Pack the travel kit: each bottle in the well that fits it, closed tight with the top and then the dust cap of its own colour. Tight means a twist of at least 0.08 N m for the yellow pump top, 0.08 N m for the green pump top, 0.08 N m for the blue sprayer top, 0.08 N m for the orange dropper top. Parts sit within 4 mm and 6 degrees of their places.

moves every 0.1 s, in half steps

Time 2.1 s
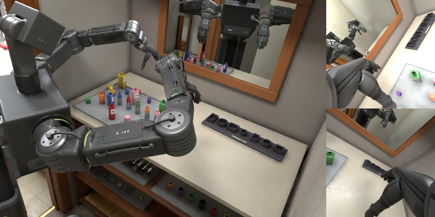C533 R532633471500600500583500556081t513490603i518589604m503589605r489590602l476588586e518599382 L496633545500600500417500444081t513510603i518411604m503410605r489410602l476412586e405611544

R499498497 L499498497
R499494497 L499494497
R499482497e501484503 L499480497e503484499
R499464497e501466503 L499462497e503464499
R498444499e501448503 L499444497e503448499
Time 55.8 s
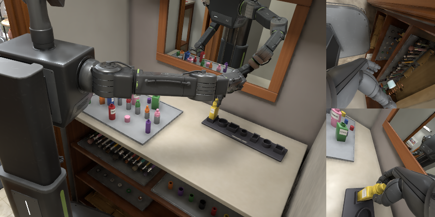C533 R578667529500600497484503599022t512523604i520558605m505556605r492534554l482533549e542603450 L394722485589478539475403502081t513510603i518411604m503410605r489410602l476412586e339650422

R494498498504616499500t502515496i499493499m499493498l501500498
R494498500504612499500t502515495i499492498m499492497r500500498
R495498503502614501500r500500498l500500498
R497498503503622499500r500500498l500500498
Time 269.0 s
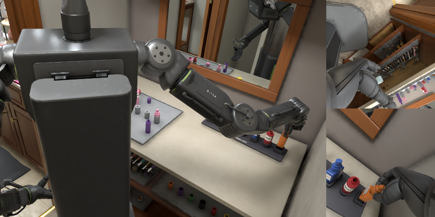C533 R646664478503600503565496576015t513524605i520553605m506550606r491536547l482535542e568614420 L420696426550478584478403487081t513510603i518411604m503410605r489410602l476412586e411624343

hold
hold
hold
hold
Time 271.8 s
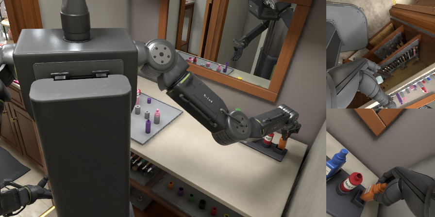C533 R646670478518598503564486575014t511524604i520553605m504548604r491536547l482535542e563619417 L420696425550478584478403487081t513510603i518411604m503410605r489410602l476412586e411624343

R497492501
R497482501
R498468499
R498458499i499489497
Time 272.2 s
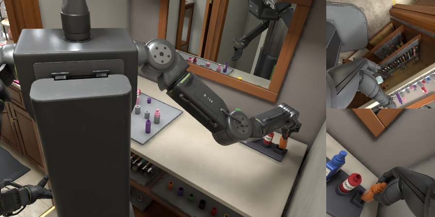C533 R646668478518598503564486575014t512525604i520554606m504548604r491536547l482535542e564619416 L420696426550478584478403487081t513510603i518411604m503410605r489410602l476412586e411624343

R496456499
R496462499
R497476501
hold
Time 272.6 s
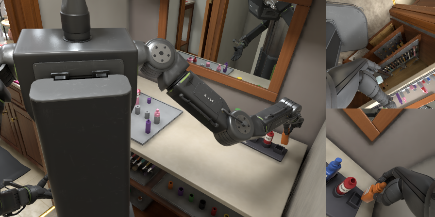C533 R645662478518598503564486575013t512525604i521553606m504548604r491536547l482535542e564617414 L420696425550478584478403487081t513510603i518411604m503410605r489410602l476412586e411624343

hold
R497496501
hold
hold
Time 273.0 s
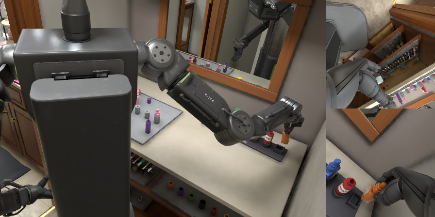C533 R646662478518598503564486575013t512525604i521553606m504548604r491536547l482535542e564617414 L420696426550478584478403487081t513510603i518411604m503410605r489410602l476412586e411624343

hold
hold
R500502500508498507500
R503508499517498514500
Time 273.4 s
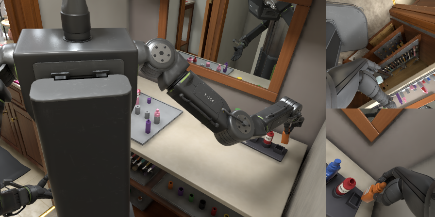C533 R646662478517598504564486576013t512525604i521553606m504548604r491536547l482535542e564617414 L420696426550478584478403487081t513510603i518411604m503410605r489410602l476412586e411624343

R503526499517498514500
R502544501
R497558501
R495556503
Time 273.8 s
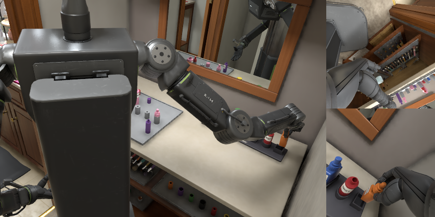C533 R646668478511599511564484575013t512525604i521553606m504548604r491536547l482535542e564618417 L420696426550478584478403487081t513510603i518411604m503410605r489410602l476412586e411624343

R495540503
hold
hold
hold
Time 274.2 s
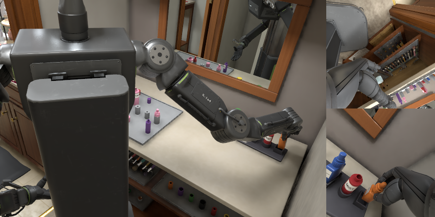C533 R645670478512599512564483575013t511525604i521553606m504548603r491536547l482535542e564619419 L419697425550477583478403487081t513510603i518411604m503410605r489410602l476412586e411624343

hold
R502520501i498491497
R502522501499500504500
R504526501
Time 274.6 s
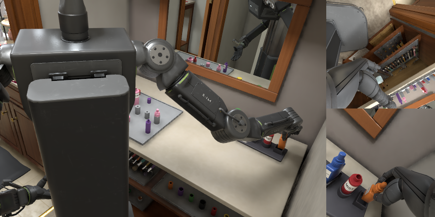C533 R646671478512599512564483575013t511525604i520553606m504548603r491536547l482535542e564619419 L419697425550477583478403487081t513510603i518411604m503410605r489410602l476412586e411624343

R503504503500500500500
R503504503499500502500
hold
hold
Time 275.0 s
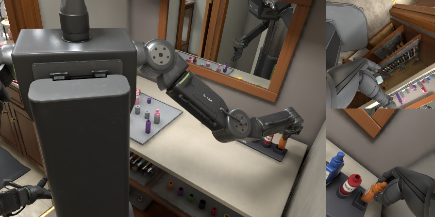C533 R646670478511599512564484575013t511525604i520553606m504548604r491536547l482535542e564619419 L420696425550478583478403487081t513510603i518411604m503410605r489410602l476412586e411624343

hold
hold
R497506501
hold
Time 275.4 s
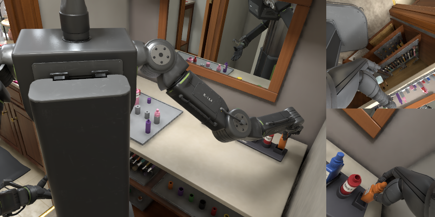C533 R646670478511599512564484575013t511525604i520553606m504548604r491536547l482535542e564619420 L420696425550478583478403487081t513510603i518411604m503410605r489410602l476412586e411624343

R497498501
R497484501
R499472502
R501460503
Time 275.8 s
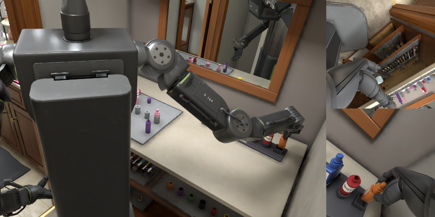C533 R646669478511599511564484575013t511525604i520553606m504548604r491536547l482535542e564618418 L420696426550478584478403487081t513510603i518411604m503410605r489410602l476412586e411624343

R499464502500502500500
R497474501
hold
hold
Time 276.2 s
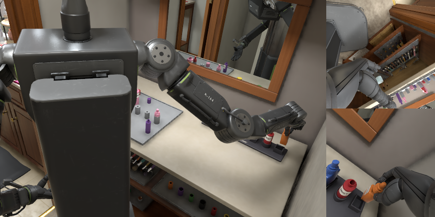C533 R647664478511599511565484575013t511525604i520553606m504548604r491536547l482535542e565617417 L420696425550478584478403487081t513510603i518411604m503410605r489410602l476412586e411624343

hold
hold
hold
R496502499499498502500
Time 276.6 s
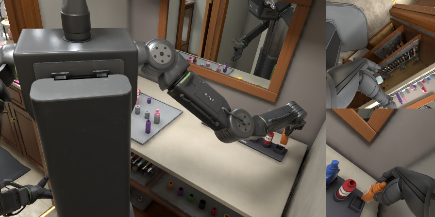C533 R647664478511599511565484575013t511525604i520553606m504548604r491536547l482535542e565617417 L420696426550478584478403487081t513510603i518411604m503410605r489410602l476412586e411624343

R495506496499498504500
R495522496
R494536498
R494546498
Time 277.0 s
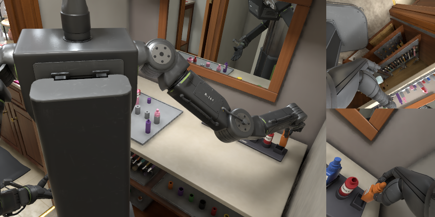C533 R646667478509599511564486575013t511525604i520553606m504548604r491536547l482535542e565617418 L420696426550478584478403487081t513510603i518411604m503410605r489410602l476412586e411624343

R494546500m500493497
R496532501500500500500
hold
Rm500496499
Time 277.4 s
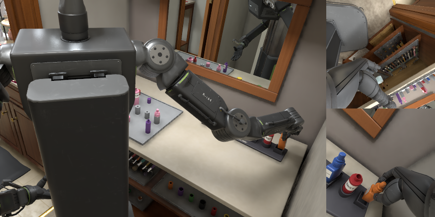C533 R645671478510599512564485575012t512525604i520553606m504546602r491536547l482535542e564619420 L419697425550477583478403487081t513510603i518411604m503410605r489410602l476412586e411624343

hold
hold
hold
hold
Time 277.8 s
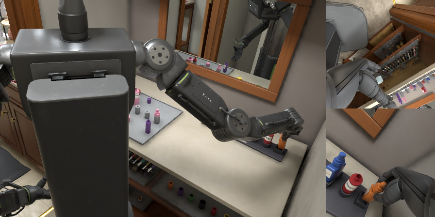C533 R645671478510599512564485575012t512525604i520553605m504546602r491536547l482535542e564619420 L419697425550477583478403487081t513510603i518411604m503410605r489410602l476412586e411624343

R502524501
R502526501
R502528501
R504532499497500503500
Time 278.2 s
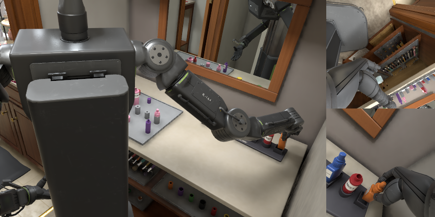C533 R645671478510599512564485575012t512525604i520553605m504546602r491536547l482535542e564619420 L419697425550477583478403487081t513510603i518411604m503410605r489410602l476412586e411624343

R505506504499500502500
R504506501
hold
hold
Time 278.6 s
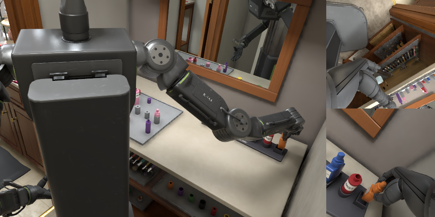C533 R646671478509599512564485575012t512525604i520553606m504547603r491536547l482535542e565618420 L420696425550478583478403487081t513510603i518411604m503410605r489410602l476412586e411624343

hold
hold
hold
R500494500497502501500
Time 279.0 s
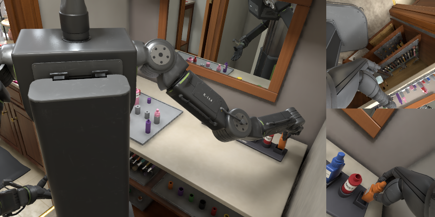C533 R646670478509599512564485575012t512525604i520553606m504547603r491536547l482535542e565618420 L420696425550478583478403487081t513510603i518411604m503410605r489410602l476412586e411624343

R498482499
R498470499
R496462499m500494498
R496468499
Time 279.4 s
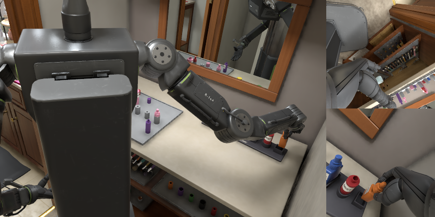C533 R646668477508599510565487575013t512525604i520554606m504547604r491536547l482535542e565617418 L420696426550478584478403487081t513510603i518411604m503410605r489410602l476412586e411624343

hold
hold
hold
hold
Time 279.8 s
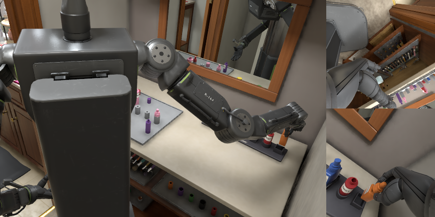C533 R646665477508599511565486575012t512525604i520554606m504547604r491536547l482535542e565617417 L420696426550478584478403487081t513510603i518411604m503410605r489410602l476412586e411624343

hold
hold
R497500501499500497500
R499504502497500497500
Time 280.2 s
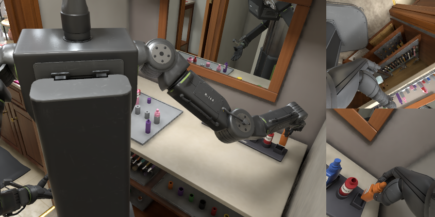C533 R646665477509599511565486575012t512525604i520554606m504547604r491536547l482535542e565617417 L420696426550478584478403487081t513510603i518411604m503410605r489410602l476412586e411624343

R499518504
R497532503m500494497
R495542503
R497540501
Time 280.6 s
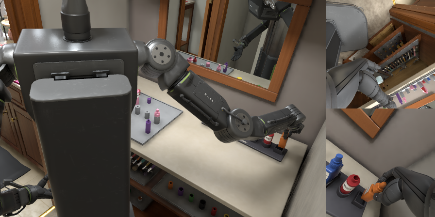C533 R646669478510599509565487575012t512525604i520554606m504546604r491536547l482535542e565618418 L420696426550478584478403487081t513510603i518411604m503410605r489410602l476412586e411624343

R497528501
hold
hold
hold
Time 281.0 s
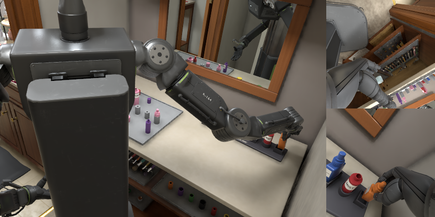C533 R646671478510599510565486575011t512525604i520553606m504545602r491536547l482535542e565618420 L419697425550477583478403487081t513510603i518411604m503410605r489410602l476412586e411624343

Rm501498500
R503522499
R503524499497500501500
R502528501
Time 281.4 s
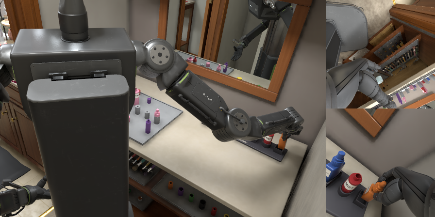C533 R646671478511599510565485575011t512526604i521554606m505545602r491536547l482535542e565618420 L419697425550477583478403487081t513510603i518411604m503410605r489410602l476412586e411624343

R503504503
hold
R503504503
R501504503500500500500
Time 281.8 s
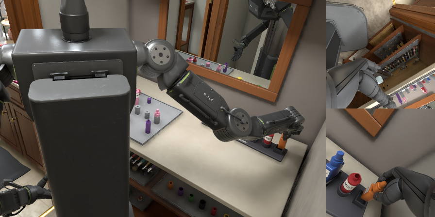C533 R647670478510599509565486575011t512526604i521554606m505546603r491536547l482535542e565618420 L420696425550478583478403487081t513510603i518411604m503410605r489410602l476412586e411624343

hold
hold
R498494499
R498482499m500496499
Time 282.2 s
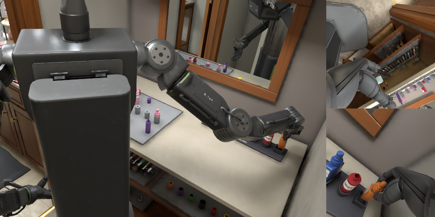C533 R646670478510599509565486575012t512526604i521554606m505546603r491536547l482535542e565618419 L420696425550478584478403487081t513510603i518411604m503410605r489410602l476412586e411624343

R500468500
R499460502
R497468501
hold
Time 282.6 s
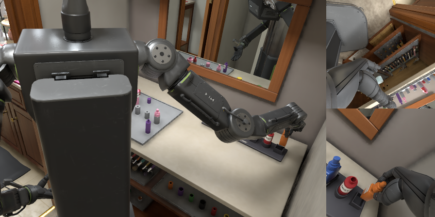C533 R647666477510599509565486575012t512526604i521554606m505546604r491536547l482535542e565617417 L420696426550478584478403487081t513510603i518411604m503410605r489410602l476412586e411624343

hold
hold
Rm499496497
hold
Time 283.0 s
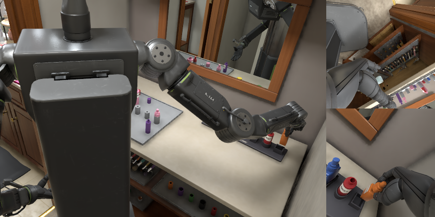C533 R647665478510599509565486575012t512526604i521554606m505546604r491536547l482535542e565616417 L420696426550478584478403487081t513510603i518411604m503410605r489410602l476412586e411624343

hold
hold
hold
R496502501498500506500
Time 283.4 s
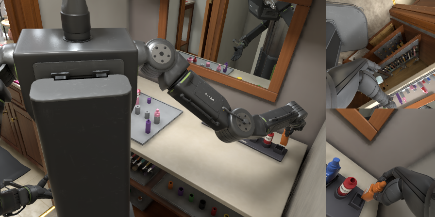C533 R647665477510599509565486575011t512526604i521554606m504545603r491536547l482535542e565616417 L420696426550478584478403487081t513510603i518411604m503410605r489410602l476412586e411624343

R496506501499500510500
R496520501
R497536501
R497546501
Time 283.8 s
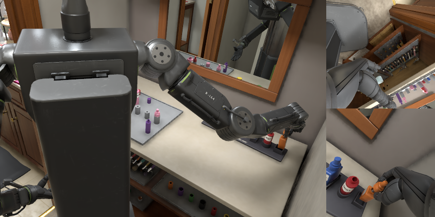C533 R646668477506599509565489575010t512527604i521554606m504545603r491536547l482535542e566616419 L420696426550478584478403487081t513510603i518411604m503410605r489410602l476412586e411624343

R497546501
R497532501
Rt502512496m500499501
hold
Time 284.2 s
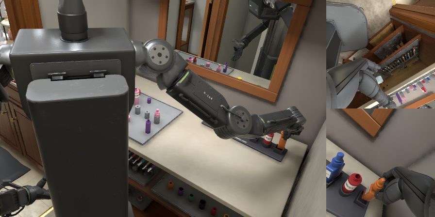C533 R646671477507599510565488575005t512530603i520553605m504542601r491536547l482535542e566617422 L419696425550477583478403487081t513510603i518411604m503410605r489410602l476412586e411624343

Ri499490497
hold
hold
R500520500
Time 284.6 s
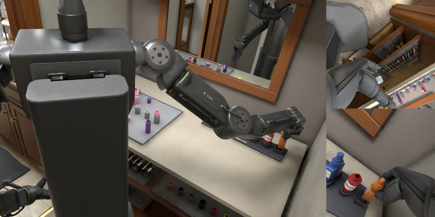C533 R646671477507599510565488575005t512530603i520553605m504542602r491536547l482535542e566617422 L419697425550477583478403487081t513510603i518411604m503410605r489410602l476412586e411624343

R500514500497500503500
R500510500495506509500
R502506501493514515500
R500506500491518520500
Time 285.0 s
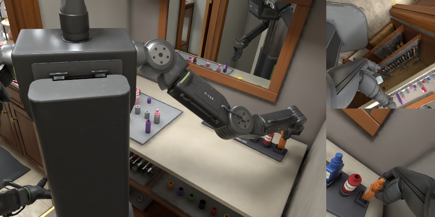C533 R646670477505599509566490574005t512530603i521553605m504542602r491536547l482535542e566617421 L420696425550478584478403487081t513510603i518411604m503410605r489410602l476412586e411624343

R500506500493520521500
R499506497495516517500
hold
Rt503511496i498490497m500499499
